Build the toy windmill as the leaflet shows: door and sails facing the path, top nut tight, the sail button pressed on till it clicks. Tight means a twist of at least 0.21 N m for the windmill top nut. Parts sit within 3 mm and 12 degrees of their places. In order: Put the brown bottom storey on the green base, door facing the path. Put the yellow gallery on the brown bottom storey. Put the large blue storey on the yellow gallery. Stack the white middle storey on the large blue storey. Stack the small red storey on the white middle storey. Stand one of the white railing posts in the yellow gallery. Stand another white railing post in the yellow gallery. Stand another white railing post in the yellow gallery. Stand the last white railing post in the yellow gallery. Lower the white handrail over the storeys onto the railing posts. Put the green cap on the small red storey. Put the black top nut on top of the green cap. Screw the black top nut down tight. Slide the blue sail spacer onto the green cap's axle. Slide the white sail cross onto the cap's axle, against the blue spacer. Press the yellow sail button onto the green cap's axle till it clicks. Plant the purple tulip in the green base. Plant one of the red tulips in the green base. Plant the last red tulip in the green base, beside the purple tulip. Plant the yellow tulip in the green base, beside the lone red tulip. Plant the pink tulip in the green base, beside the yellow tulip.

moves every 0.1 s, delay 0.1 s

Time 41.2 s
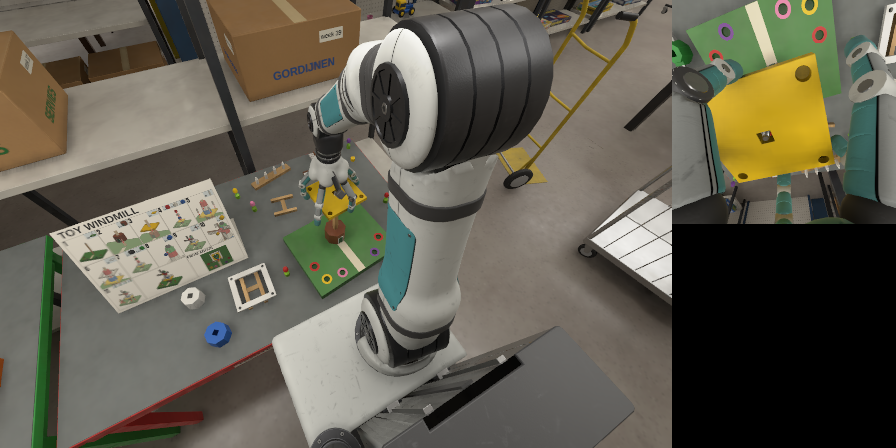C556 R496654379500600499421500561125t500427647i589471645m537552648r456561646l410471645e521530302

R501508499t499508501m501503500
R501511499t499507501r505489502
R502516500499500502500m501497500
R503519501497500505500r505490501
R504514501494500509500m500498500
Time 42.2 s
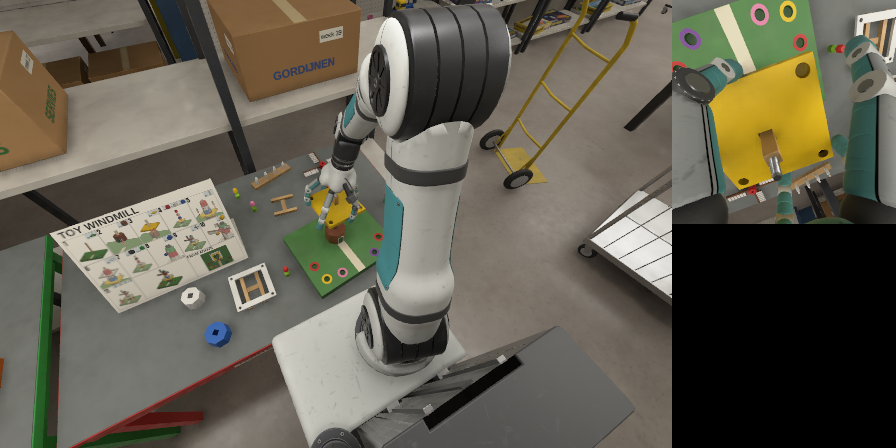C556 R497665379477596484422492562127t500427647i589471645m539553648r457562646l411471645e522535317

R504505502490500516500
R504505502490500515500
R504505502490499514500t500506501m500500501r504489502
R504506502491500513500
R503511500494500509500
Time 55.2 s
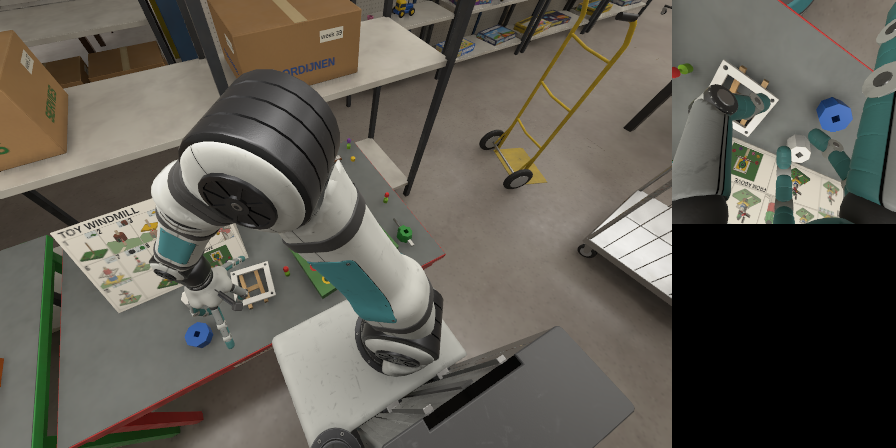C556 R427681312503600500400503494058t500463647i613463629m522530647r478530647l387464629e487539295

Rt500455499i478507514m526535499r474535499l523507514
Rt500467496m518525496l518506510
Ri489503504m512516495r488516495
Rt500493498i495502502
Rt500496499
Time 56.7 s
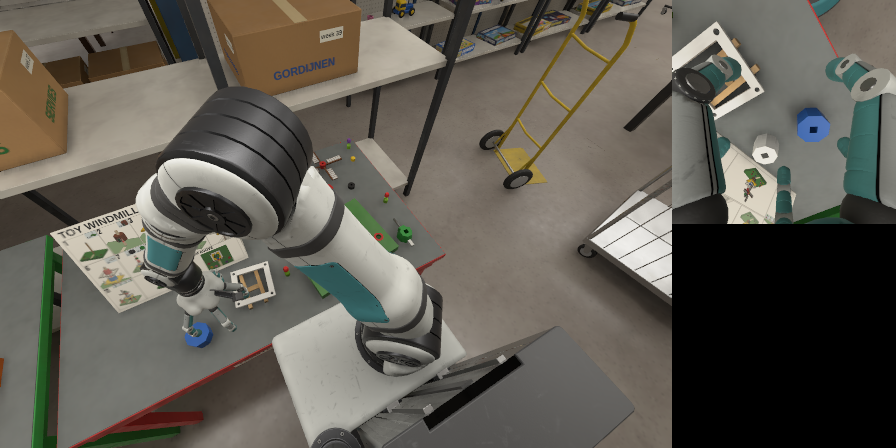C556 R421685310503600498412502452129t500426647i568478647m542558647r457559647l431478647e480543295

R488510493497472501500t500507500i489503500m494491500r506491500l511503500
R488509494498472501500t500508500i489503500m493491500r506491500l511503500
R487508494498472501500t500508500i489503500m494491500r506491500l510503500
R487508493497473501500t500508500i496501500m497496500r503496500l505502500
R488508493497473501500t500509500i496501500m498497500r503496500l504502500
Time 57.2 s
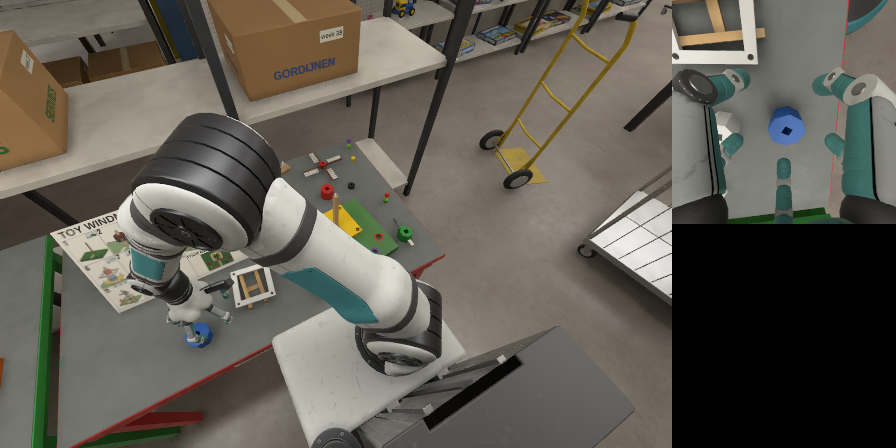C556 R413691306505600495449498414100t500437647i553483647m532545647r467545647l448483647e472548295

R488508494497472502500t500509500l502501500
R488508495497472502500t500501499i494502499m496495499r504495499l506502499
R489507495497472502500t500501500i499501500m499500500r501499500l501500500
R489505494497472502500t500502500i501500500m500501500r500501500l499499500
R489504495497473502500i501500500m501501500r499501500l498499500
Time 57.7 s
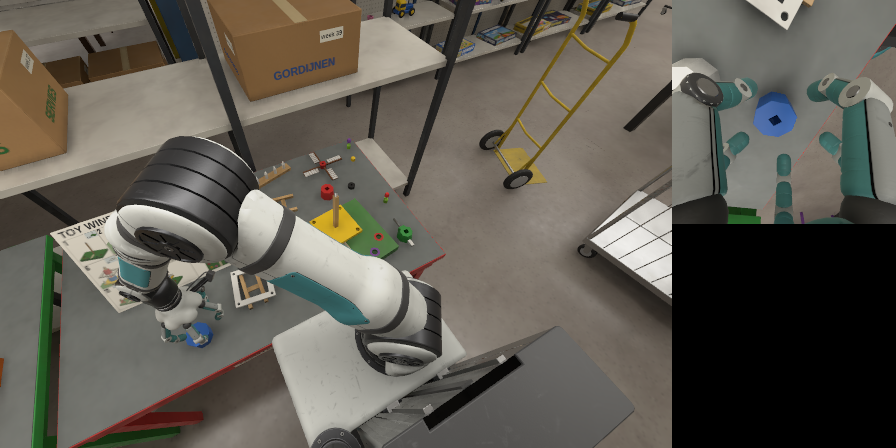C556 R406696303506600492500492400086t500446647i547485646m529540646r471540647l453485646e466554295

R490502496497473502500
R492500496496473502500t500501500
R494498497497476503500
R497498499497480502500
R499502498498488501500
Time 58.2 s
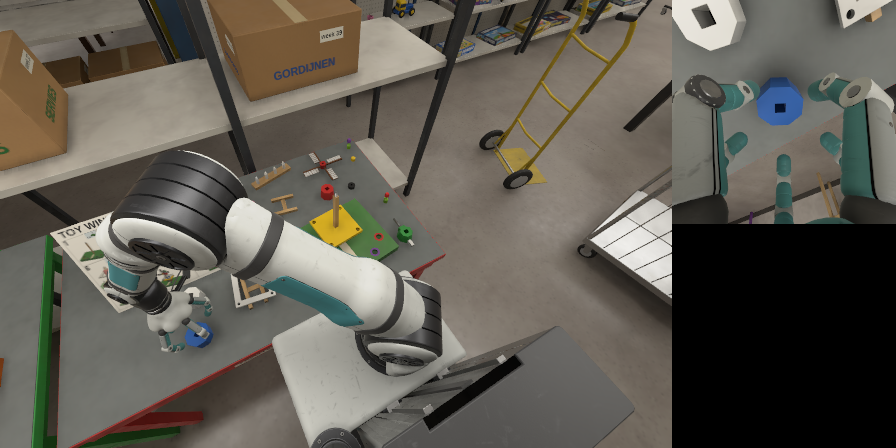C556 R400697300507599490548488413086t500449647i548484647m530541646r470541647l451484646e463558295

R501510498
R502510498
hold
hold
R500509499
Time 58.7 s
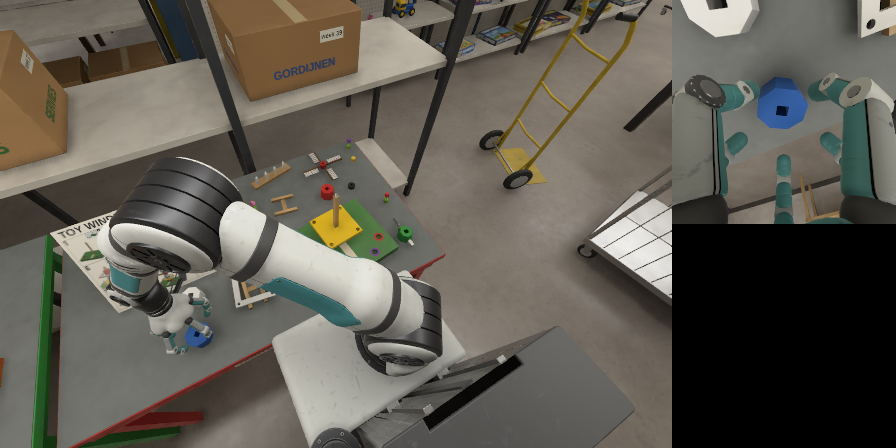C556 R400700300508599489557486419086t500449647i548484647m530541646r470541647l451484646e461560295

R499519498500500500500
R500522497
R502520497
R503516498
R503511499
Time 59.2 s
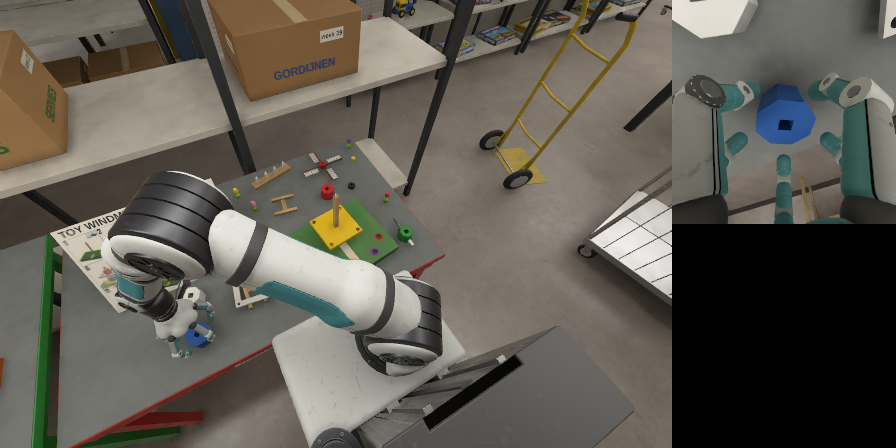C556 R400709299508599488557486419086t500449647i548484647m530541646r470541647l451484646e456566296

R502506500
hold
hold
Rt500502500i498500500m499499500r501499500l501501500
Rt500505500i495501500m497496500r503496500l504502500
Rt500505500
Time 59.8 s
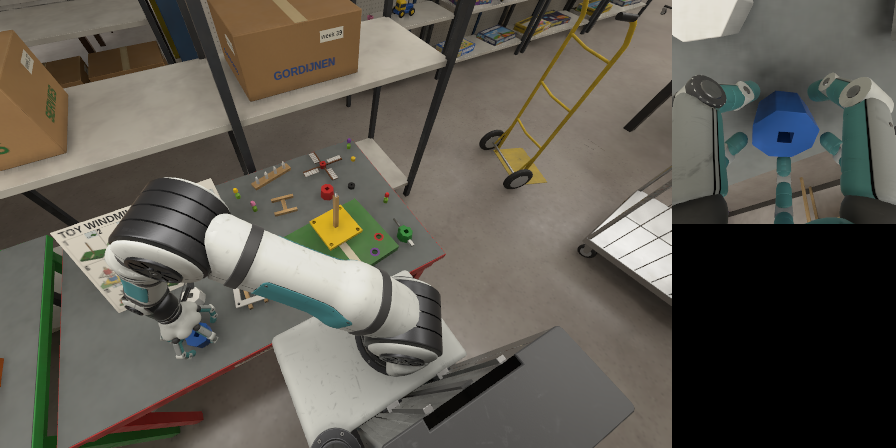C556 R400713299508599488557486419084t500450647i547484647m530541646r470540647l452484646e455568296

Rt500505500i495502500m497496500r503496500l505501500
Rt500506500i495502500m497496500r503496500l505501500
Rt500506500i495502500m497496500r503496500l505501500
Rt500506500i495502500m497496500r503496500l504502500
Rt500506500i495502500m497496500r503496500l504502500
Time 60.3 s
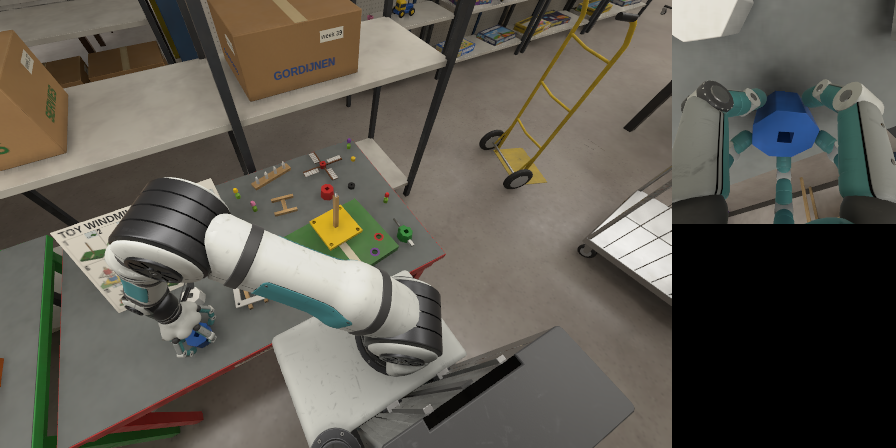C556 R400713299508599489557486419068t500459647i540487647m525535647r475534647l459486646e455568296

Rt500506500i495502500m497496500r503496500l504502500
Rt500506500i500500499m497496500r501500500l505501500
Rt500503499i496501499m498497499r503496499l504501499
Rt500507497i489503497m494492497r507491497l509503497
Rt500511495i483505495m490487494r510486494l515504495
Ri484505494m490487494r510486494l515504495
hold
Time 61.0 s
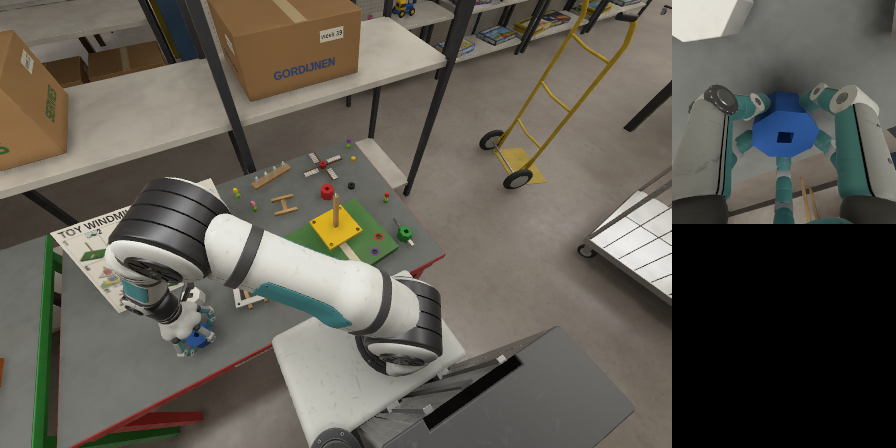C556 R400713299508599489557486419060t500464647i536488646m523531646r477531646l462488646e455568296

Rm491488495
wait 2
R501492499
R501484499501500500500
R501478499505501501500
R502475498509501502500
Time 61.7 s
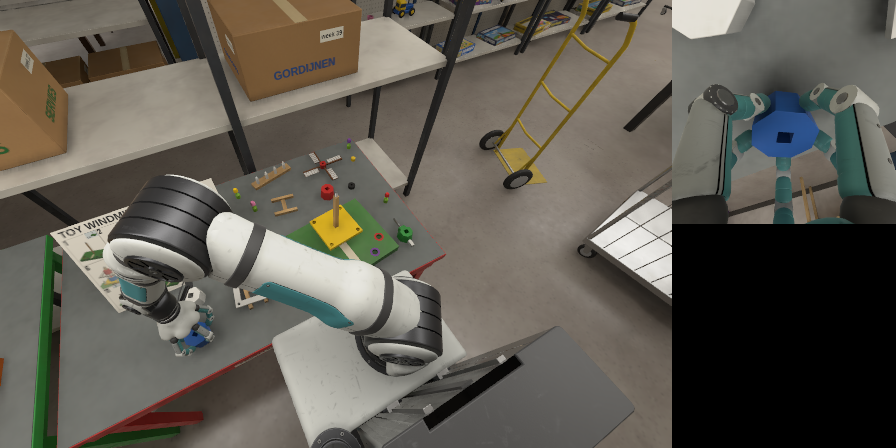C556 R400710298507599489557487419059t500464646i536489646m522531646r476531646l462488646e456566295

R502471495514502504500
R503471494517502505500
R502476494518501506500
R501482494517501506500i485504495r511488495
R501488494517500506500
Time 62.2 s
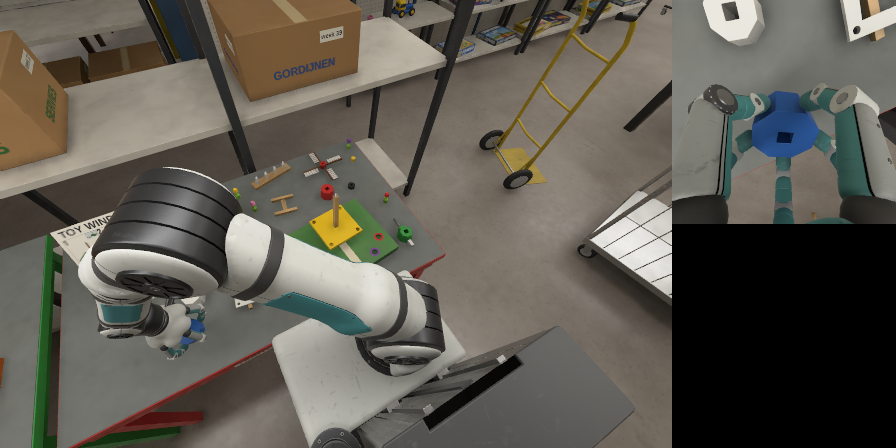C556 R400696297500599515555512417059t500464646i536489646m522531646r476531646l462488646e464555286

R502492494516500507500
R503495495516500508500
R503496495516499508500
R503498495516499509500
R504501495516499511500
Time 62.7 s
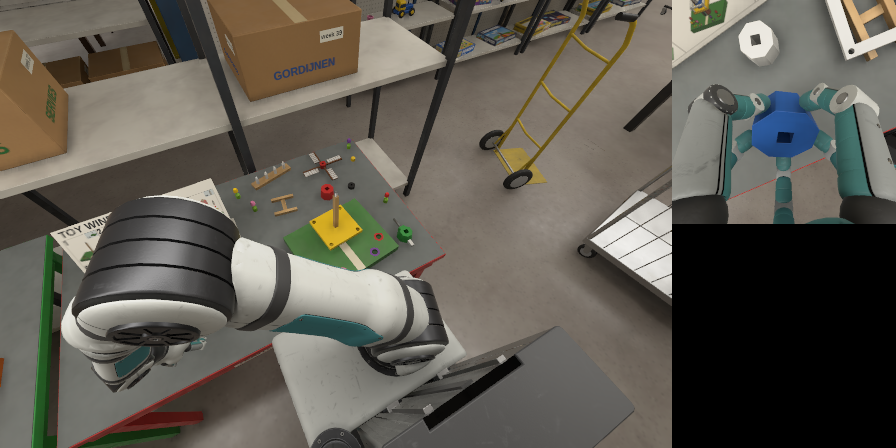C556 R400692295487589543552543426059t500464646i536488646m523531646r477531646l462488646e467553276

R506505496515499512500
R506508497514499513500
R506515497514497515500
R506521498514496515500
R506525499512494514500
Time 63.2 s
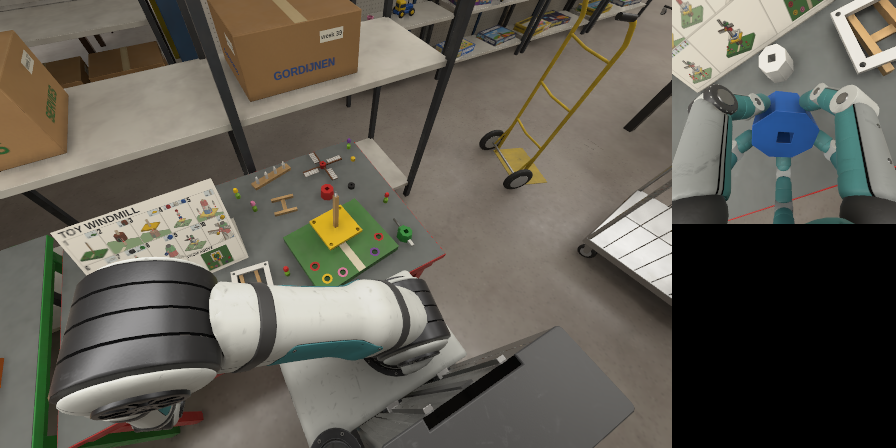C556 R402695294467568565540573444059t500464646i536489646m523531646r477531646l462488646e463559265

R505525500510493513500
R504521501506495509500
R503516501503498505500
R502508500501499502500
R501502500
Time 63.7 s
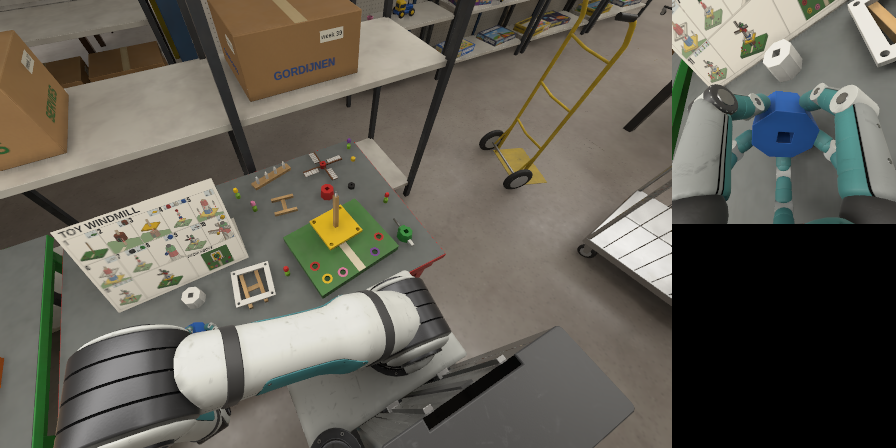C556 R403707294450550571529587459059t500464646i536489646m523531646r477531646l462488646e454576257

hold
hold
Ri485503495r512489495
R501501501
R501503501
R500504500
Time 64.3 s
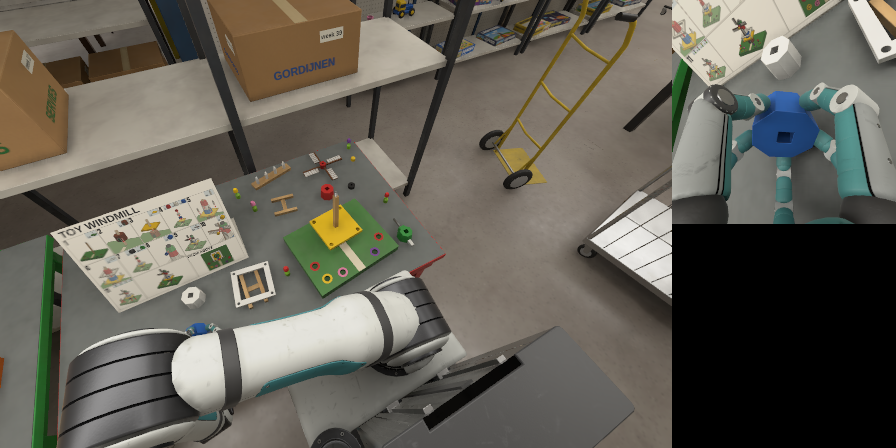C556 R403708294449550571529587460059t500464646i536488646m523531646r477531646l463488646e453577256

R500504500
R501503500m490489496l515503495
R501502501
R501501500
R501501500
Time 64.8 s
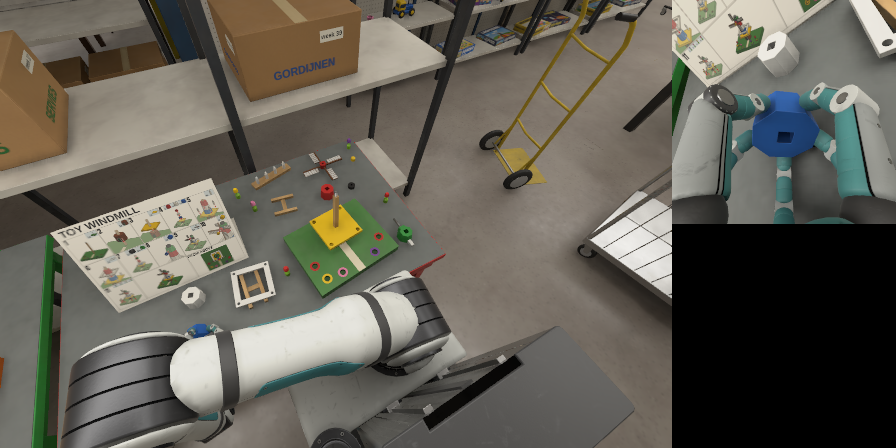C556 R403711294450550571529587460060t500464646i536488646m523531646r477532646l463489646e452579256

R501501500
hold
R501501500
hold
R501499500
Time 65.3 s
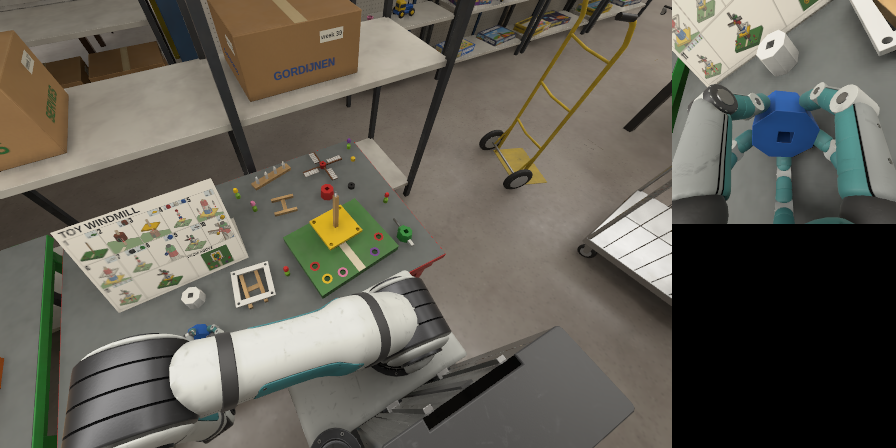C556 R403711294449549571529587460059t500464646i537488646m523531646r477531646l463488646e452580256

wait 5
Rt500508498i489502497m492492497r508492497l510502497
Rt500502499i497501499m498498499r502498499l503501499
R500499501t500499500i501500500m500501500r500501500l499500500
hold
Rt500499500m500501500r500501500
Ri500499500m500501500r500501500l499499500
Rt500497500i503499500m502503500r498503500l497499500
Rt500495500i505498500m503504500r497504500l495498500
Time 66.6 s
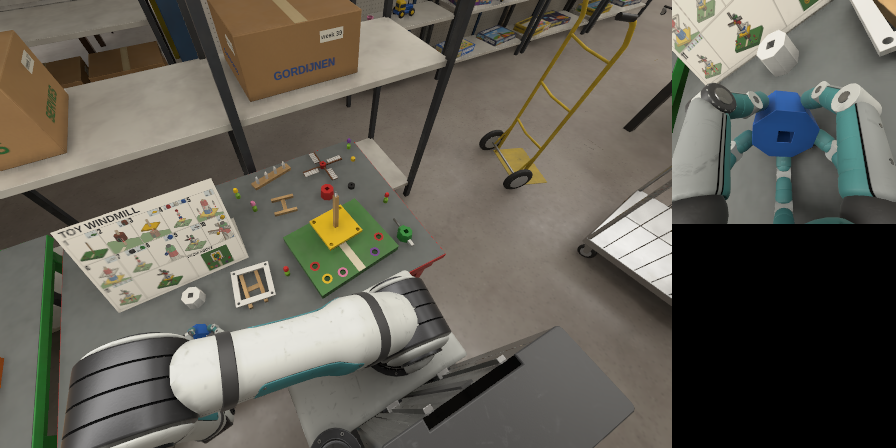C556 R403711294449550571529587460064t500462647i539488647m524532647r476533647l461488646e452580256

Rt500495500m503505500r497505500l497499500
Ri501500500r497505500
Rt500498500m502505500r497505500
R502499500t500496500i503499500m504508500r495508500l497499500
R502498500t500498500i501499500m503507500r496507500l499499500
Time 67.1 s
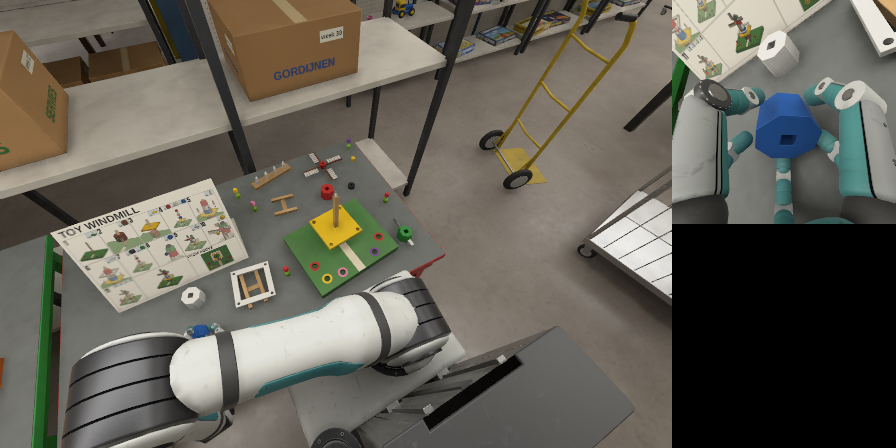C556 R403711294449550570529587459072t500456647i542486647m526535646r474535646l457486646e452579256

R501498500t500495500i504498500m505509500r495510500l496498500
R501498500t500498500i502499500m503507500r497507500l498499500
R501497500t500495500i505499500m504508500r495509500l495499500
R501497501t500498500i503499500r497506500l498499500
R501496501t500495500i505499500m504507500r496507500l495498500
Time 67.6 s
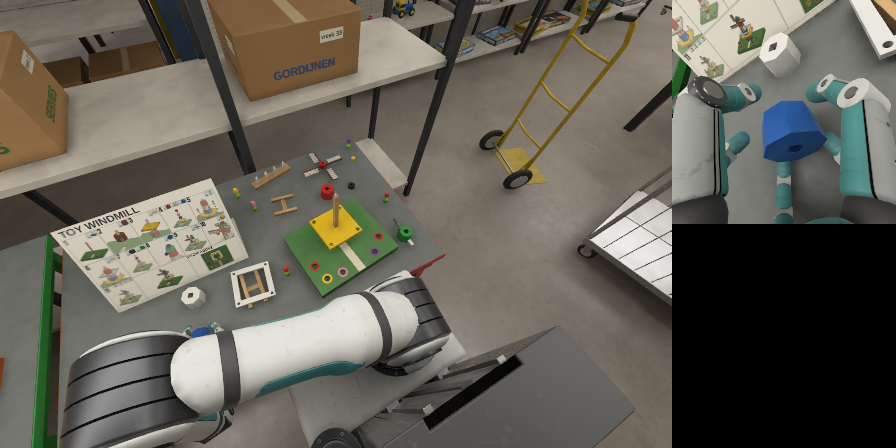C556 R403709294449550570529587459088t500451647i546485647m531543646r468543646l453485646e453578256

Rt500493500i507498500m506509499r495509500l493498500
R501498500t500491500i508497500m506510499r494510499l491497500
Rt500494500m506508499r494509499l494498500
Rm504507500r495508500
hold
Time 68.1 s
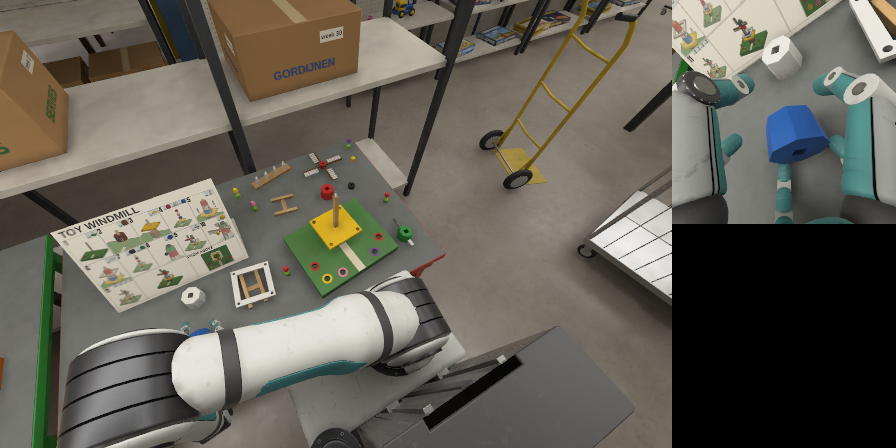C556 R403708294449550571529587460106t500441647i555482647m537550646r464550646l444482646e453577256

R502501500i501500500r497506500
R505499496m502505500
R507496492r498505500
R509490489m501503500r499504500
R509481489t500502500i498501500m499499500r501500500l502501500
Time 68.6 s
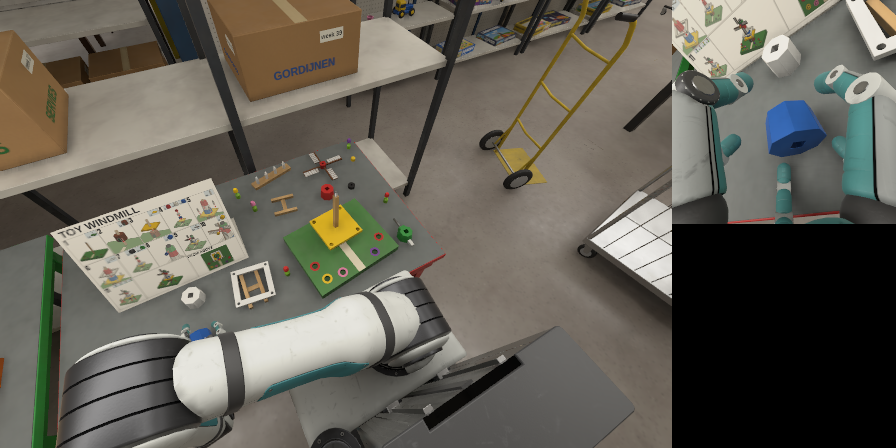C556 R405707291449550570529587459113t500440647i557482647m539555646r461555646l443482646e455576255

R507472493498501498500t500505500i495502500m496493501r504493500l505502500
R503469498496503494500m494490501r506490500
R499473501491504488500t500505500i495501500m493490500r507489500l505501500
R496481502487505484500t500505500i495501500m494491500r506491500l505501500
R494489504485504483500t500505500i496501500m497496500r503496500l504501500
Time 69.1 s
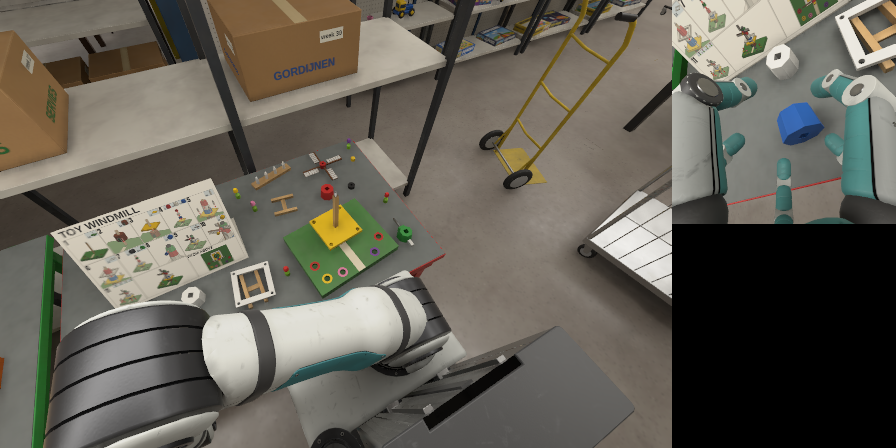C556 R407694289459562567537578450094t500446647i551483647m532545647r467545646l449483646e464561258

R494496504485502484500t500501500i498501500m499499500l501501500
R495500505485501486500t500505499i493503499m496495499r504495499l507503499
R496502505485501488500t500501500i499501500m499499500r501499500l501501500
R497504507485501489500t500503500i497501500m498497500r502497500l503501500
R497505507485501490500t500499500i502499500m501501500r499501500l498499500
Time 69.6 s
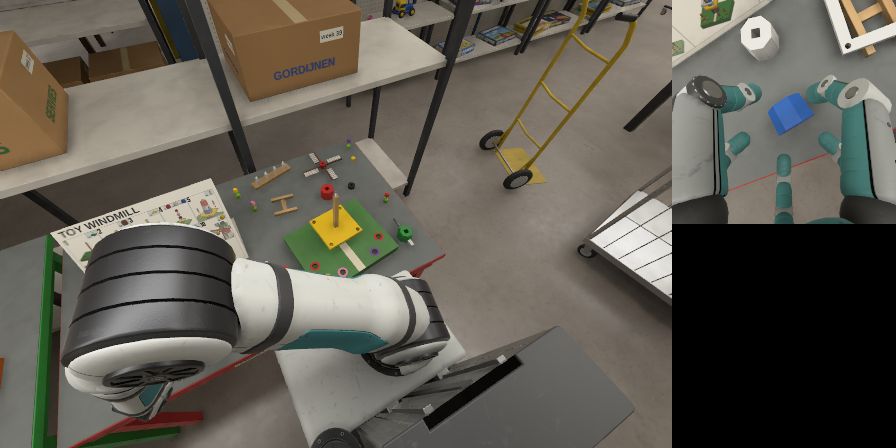C556 R404694290482586547553549430082t500451646i546485646m529540646r471540646l454485646e468552270

R497505507485500492500r500501500l499499500
R498505506485500493500m501501500
R499504506486501494500t500499500
R499503506486501495500
R499501506486501496500
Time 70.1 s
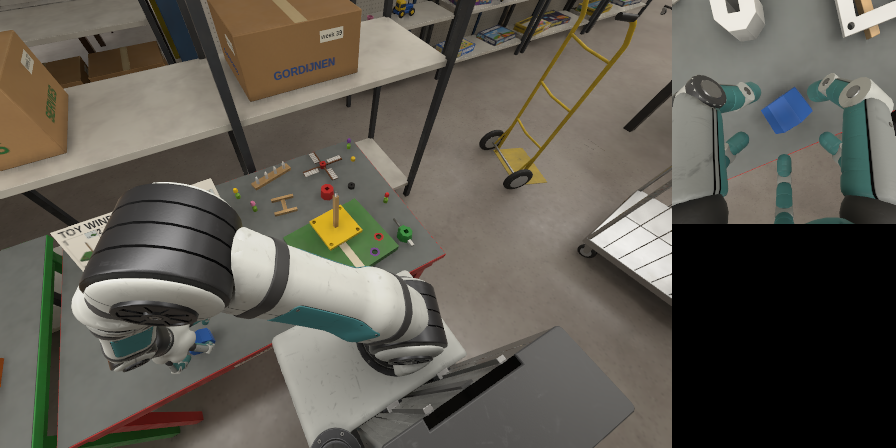C556 R403697293495597522556521420084t500450646i547485646m529540646r471541646l453485646e466553280

R500499505487501497500
R500497503488500497500
R501497502490500498500
R501504501494500499500
R502511500
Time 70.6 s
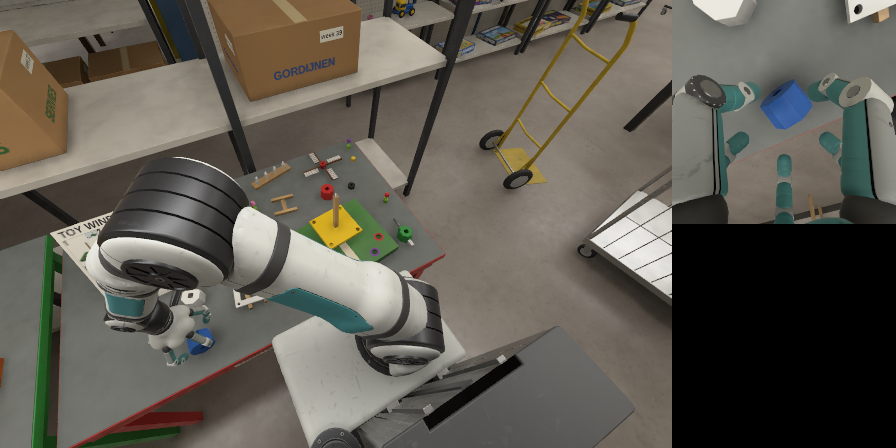C556 R402697294500600501556500417084t500450646i547485646m529540646r471541646l453485646e466554288

hold
R501501500
R501499500
hold
R502501499
R502508498
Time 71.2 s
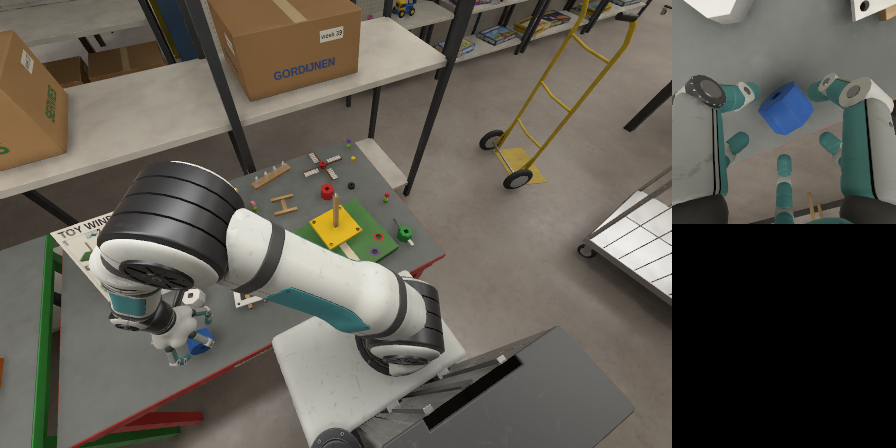C556 R402700294500600500556500417084t500450646i547485646m529540646r471541646l453485646e464556289

R503515497500499501500
R502517498
R501515500
R501512500
R502509500
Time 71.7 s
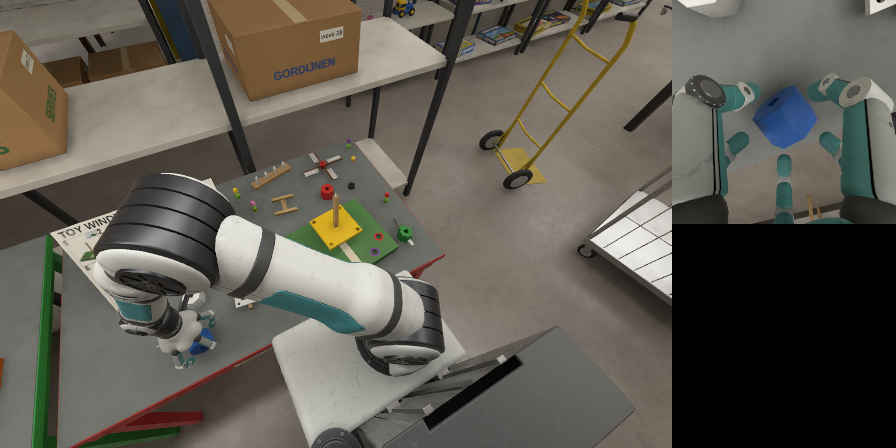C556 R403707294500600500557500418084t500450646i547485646m529540646r471541646l453485646e460560289

hold
R501500500
hold
Rt500503500i497501500m498497500r501497500l503501500
Rt500505500i495502500m497496500r502496500l504502500
hold
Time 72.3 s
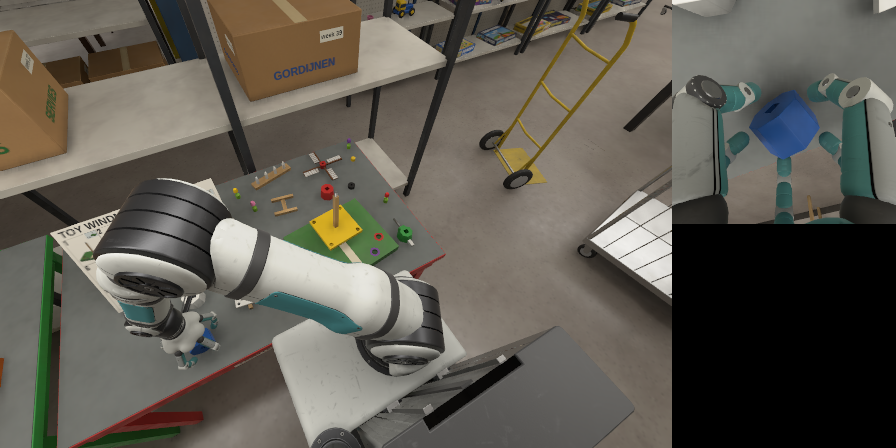C556 R403710294500600500557500418081t500452646i546485646m529539646r471539646l454485646e459561289

Rt500505500i496501500m497496500r503497500l504501500
Rt500505500i495501500m497496500r502497500l504501500
Rt500504500m497496500r502497500l504501500
Rt500504500i496502500m497496500r502497500l504501500
Rt500504500i496502500m497496500r502497500l504501500
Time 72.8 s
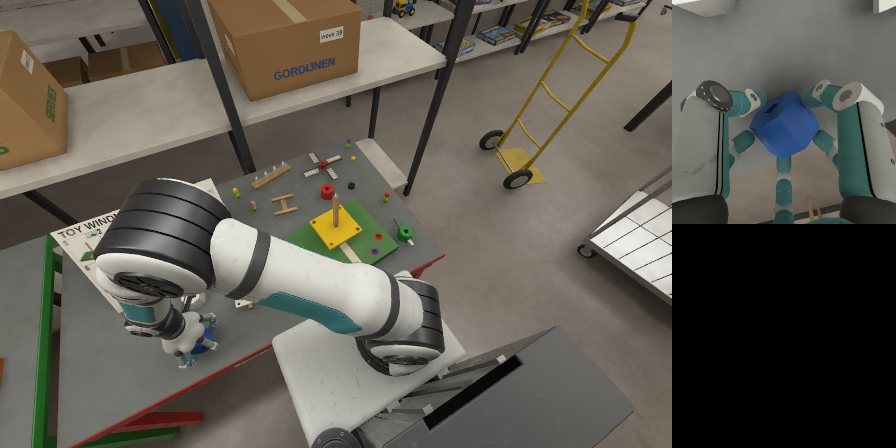C556 R403710294500600500557500418067t500459646i539487646m524533646r475535646l460487646e459561289

Rt500504500i496502500m497496500r502497500l504501500
Rt500504500i496501500m497496500r502497500l504501500
Rt500504500i500499500m497496500r502497501l499500500
Rt500504500m497496500r502497501
Rt500504500m497496500r503497500
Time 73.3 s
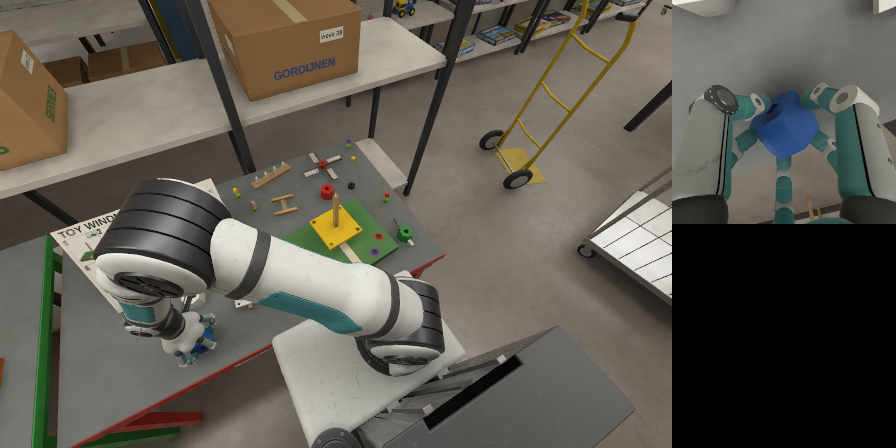C556 R403710294500600500557500418055t500466646i537488647m520527646r478531647l462488647e459561289

Rt500504500m497496500r503496500
Rt500504500m497496500r503496500
Rt500504500m501500500r503496500
Rt500499500m501500500r503496500
Rt500501500i499501500m499498499r500499500
Rt500504498i495502498m495493497r503496498l505501499
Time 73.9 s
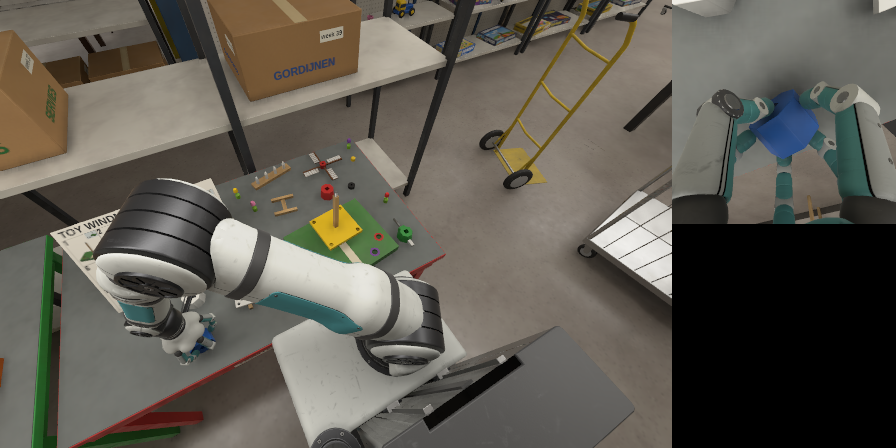C556 R403710294500600500557500418046t500469647i538487647m518525647r482525647l461488646e459561289

Rt500509497i490504497m493490496r505492496l510503498
Rt500511496i488504496m493489495r507490495l512504496
R501495500t500510496
R501489500r504491496
R501483500502500500500m495489495r503491496
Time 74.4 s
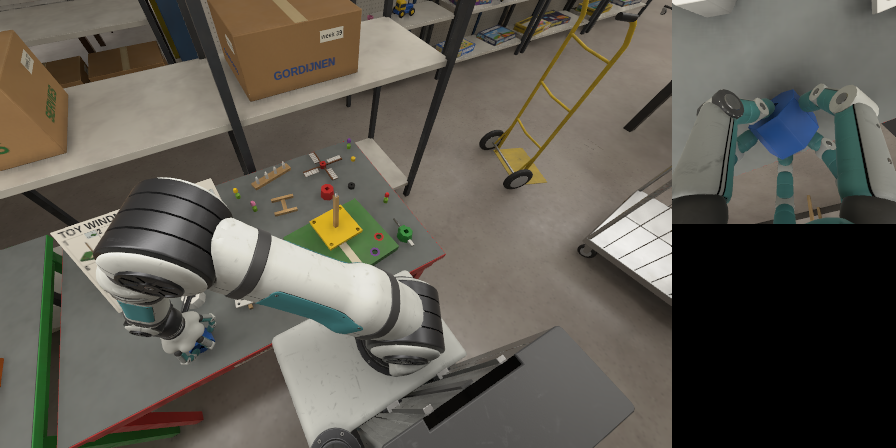C556 R403709294500600500557500418042t500471646i535489646m515524646r485524646l463488646e459561289

R501480500504500500500m496489496
R501478499508500500500
R500477499513500501500i489502497r502490497l511503497
R499477499516500502500
R499479499517501503500
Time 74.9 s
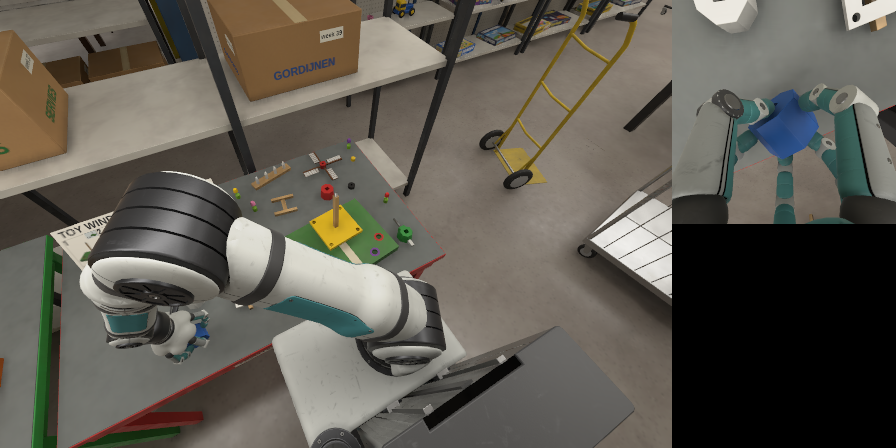C556 R403698294499599515557513419041t500470646i535488646m515523646r484524646l463488646e465555285

R500482500518502504500
R500486500518502505500m497489495r501490496
R500491500519502506500
R501496500519501508500
R501501500518501510500m498489496r501491497l512503496
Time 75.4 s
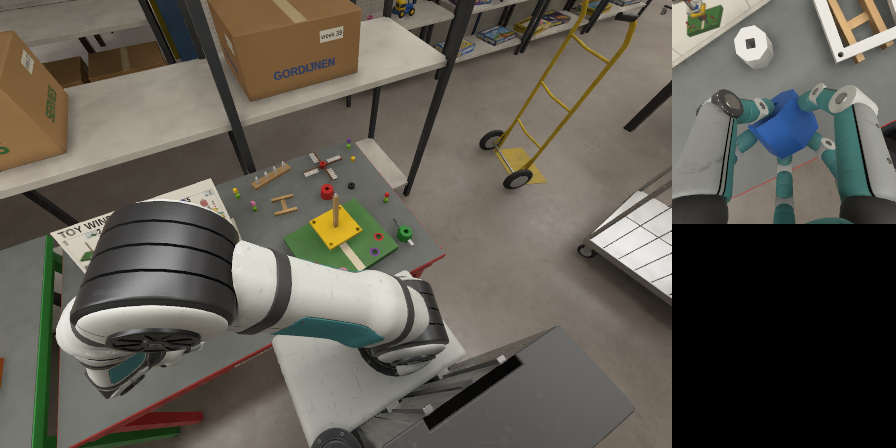C556 R402690295491588547552544427041t500470647i535488646m515523646r484523646l463488646e467552276

R501504500517500512500
R501510501515499513500
R502515501514497514500
R503520501513495514500m499489496r500491497l512504496
R503524500511494515500
